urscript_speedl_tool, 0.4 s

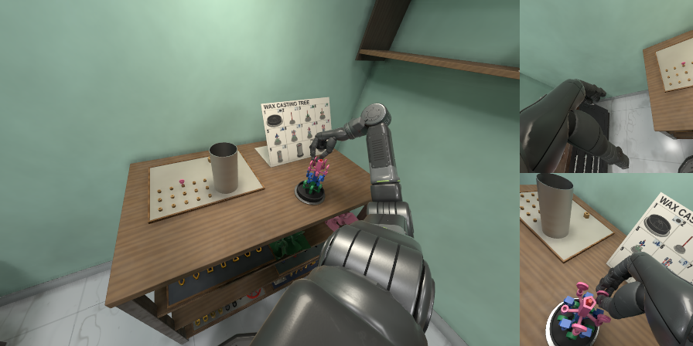R 238 365 544, -23 96 -17, -73 -5 68, 1, tips 15 38 124, 24 53 126, 6 54 125, -10 43 56, -22 42 51. L -282 20 90, 0 100 -1, 75 0 -66, 96, tips 15 12 123, 21 -106 124, 4 -106 125, -13 -107 122, -28 -104 102. Head -49 37. Camera 530, 4 64 77, 100 -6 0

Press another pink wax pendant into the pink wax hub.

speedl(in_tool([0.003, 0.000, -0.010, 0.00, 0.00, 0.00]), a=5) # right
rq_move(255) # right
set_thumb([0.001, 0.002, -0.001]) # right
set_index([0.000, 0.000, 0.000]) # right
set_middle([0.000, 0.000, 0.000]) # right
set_ring([0.000, 0.000, 0.000]) # right
set_little([0.000, 0.000, 0.000]) # right
speedl(in_tool([0.000, -0.001, 0.000, 0.00, 0.00, 0.00]), a=5) # left
rq_move(0) # left
set_thumb([0.000, 0.000, 0.000]) # left
set_index([0.000, 0.000, 0.000]) # left
set_middle([0.000, 0.000, 0.000]) # left
set_ring([0.000, 0.000, 0.000]) # left
set_little([0.000, 0.000, 0.000]) # left
set_head([0.00, 0.00])
